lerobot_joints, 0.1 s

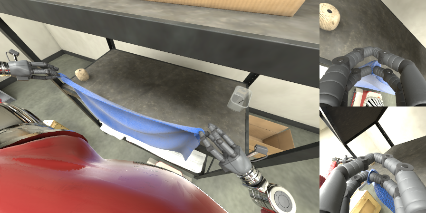R joints -29 27 -9 137 111 -37 40, 297 -58 1070, 44 88 17, 76 -27 -58, 0, tips 18 -2 147, 18 6 149, -18 1 143, -18 -14 149. L joints -14 47 72 79 -94 97 -105, 299 730 1066, 78 -26 -56, 17 -78 60, 0, tips 18 4 146, 18 -5 148, -18 -8 144, -18 7 144. Torso joints 522. Head 25 54. Camera 85 30 1436, 53 24 -81, 42 -91 0
{"right_j1.pos": -28.6, "right_j2.pos": 27.0, "right_j3.pos": -9.3, "right_j4.pos": 136.6, "right_j5.pos": 111.0, "right_j6.pos": -36.7, "right_j7.pos": 40.4, "right_grip.pos": 0, "right_thumb_x.pos": 18.2, "right_thumb_y.pos": -2.2, "right_thumb_z.pos": 146.7, "right_index_x.pos": 18.4, "right_index_y.pos": 6.4, "right_index_z.pos": 148.7, "right_middle_x.pos": -18.4, "right_middle_y.pos": 1.3, "right_middle_z.pos": 142.8, "right_ring_x.pos": -18.4, "right_ring_y.pos": -13.7, "right_ring_z.pos": 148.9, "left_j1.pos": -13.5, "left_j2.pos": 46.9, "left_j3.pos": 71.8, "left_j4.pos": 79.1, "left_j5.pos": -93.8, "left_j6.pos": 96.7, "left_j7.pos": -104.8, "left_grip.pos": 0, "left_thumb_x.pos": 18.0, "left_thumb_y.pos": 3.8, "left_thumb_z.pos": 146.3, "left_index_x.pos": 18.4, "left_index_y.pos": -5.0, "left_index_z.pos": 147.7, "left_middle_x.pos": -18.4, "left_middle_y.pos": -8.4, "left_middle_z.pos": 143.5, "left_ring_x.pos": -18.4, "left_ring_y.pos": 7.4, "left_ring_z.pos": 144.0, "t1.pos": 521.9, "pan.pos": 24.6, "tilt.pos": 54.4}

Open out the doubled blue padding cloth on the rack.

{"right_j1.pos": -30.3, "right_j2.pos": 25.3, "right_j3.pos": -7.2, "right_j4.pos": 136.2, "right_j5.pos": 113.3, "right_j6.pos": -38.4, "right_j7.pos": 36.3, "right_grip.pos": 0, "right_thumb_x.pos": 18.2, "right_thumb_y.pos": 29.4, "right_thumb_z.pos": 123.6, "right_index_x.pos": 18.4, "right_index_y.pos": -40.8, "right_index_z.pos": 109.8, "right_middle_x.pos": -18.4, "right_middle_y.pos": -33.3, "right_middle_z.pos": 116.3, "right_ring_x.pos": -18.4, "right_ring_y.pos": 34.0, "right_ring_z.pos": 113.3, "left_j1.pos": -12.8, "left_j2.pos": 48.0, "left_j3.pos": 70.9, "left_j4.pos": 75.8, "left_j5.pos": -91.0, "left_j6.pos": 99.2, "left_j7.pos": -102.5, "left_grip.pos": 0, "left_thumb_x.pos": 18.1, "left_thumb_y.pos": -27.5, "left_thumb_z.pos": 124.3, "left_index_x.pos": 18.4, "left_index_y.pos": 39.7, "left_index_z.pos": 110.2, "left_middle_x.pos": -18.4, "left_middle_y.pos": 26.6, "left_middle_z.pos": 119.7, "left_ring_x.pos": -18.4, "left_ring_y.pos": -28.2, "left_ring_z.pos": 118.0, "t1.pos": 522.0, "pan.pos": 24.6, "tilt.pos": 54.4}
